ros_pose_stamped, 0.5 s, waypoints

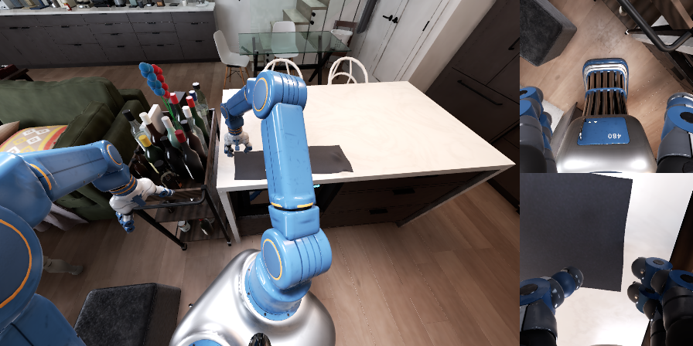R 477 -443 98, 0 0 -100, 72 70 0, 45, tips 0 -35 116, 15 33 117, -15 34 117. L 447 -25 195, 0 0 -100, 0 -100 0, 115, tips 0 72 116, 15 -71 117, -15 -71 117. Camera 28 -58 684, 39 -47 -79, -77 -64 0
right_pose: {position: {x: 0.4769, y: -0.4426, z: 0.0983}, orientation: {x: -0.390, y: -0.921, z: 0.001, w: 0.001}}
right_gripper: {position: 0.0454}
right_thumb: {thumb_x: 0.0000, thumb_y: -0.0346, thumb_z: 0.1160}
right_index: {index_x: 0.0153, index_y: 0.0332, index_z: 0.1172}
right_middle: {middle_x: -0.0154, middle_y: 0.0335, middle_z: 0.1174}
left_pose: {position: {x: 0.4468, y: -0.0255, z: 0.1949}, orientation: {x: 1.000, y: 0.000, z: 0.000, w: 0.000}}
left_gripper: {position: 0.1146}
left_thumb: {thumb_x: 0.0000, thumb_y: 0.0720, thumb_z: 0.1156}
left_index: {index_x: 0.0152, index_y: -0.0706, index_z: 0.1173}
left_middle: {middle_x: -0.0152, middle_y: -0.0706, middle_z: 0.1173}

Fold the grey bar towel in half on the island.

right_pose: {position: {x: 0.4776, y: -0.4387, z: 0.0203}, orientation: {x: -0.379, y: -0.926, z: -0.003, w: 0.000}}
right_gripper: {position: 0.0458}
right_thumb: {thumb_x: 0.0000, thumb_y: -0.0349, thumb_z: 0.1160}
right_index: {index_x: 0.0153, index_y: 0.0336, index_z: 0.1172}
right_middle: {middle_x: -0.0154, middle_y: 0.0338, middle_z: 0.1174}
left_pose: {position: {x: 0.4470, y: -0.0253, z: 0.1948}, orientation: {x: 1.000, y: 0.000, z: 0.000, w: 0.000}}
